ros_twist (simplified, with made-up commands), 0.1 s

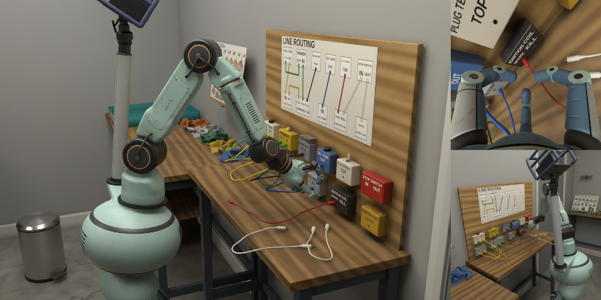R 500 -213 108, 76 -1 -65, -64 -14 -75, 32, tips 0 -24 133, 20 12 133, -21 12 133. Base. Camera -290 -1508 714, 33 90 -29, 94 -35 -2

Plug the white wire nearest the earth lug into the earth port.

twist: {linear: {x: -0.063, y: -0.051, z: -0.020}, angular: {x: -0.82, y: 0.69, z: 0.88}}
gripper: {position: 0.032}
thumb: {thumb_x: 0.000, thumb_y: 0.000, thumb_z: 0.000}
index: {index_x: 0.000, index_y: 0.000, index_z: 0.000}
middle: {middle_x: 0.000, middle_y: 0.000, middle_z: 0.000}
cmd_vel: {linear: {x: 0.000, y: 0.000}, angular: {z: 0.00}}
